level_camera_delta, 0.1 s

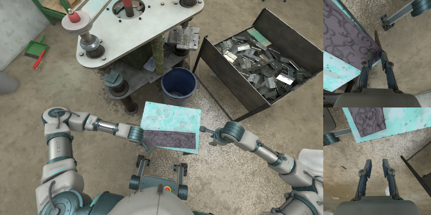R 278 745 94, 0 100 -2, 33 2 94, 29. L -131 842 97, -4 100 -4, -76 -5 -65, 22. Base. Head 10 69. Camera 1350, 0 93 36, 100 0 0

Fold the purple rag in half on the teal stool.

R500500500 L501501502500500500490 B500500500
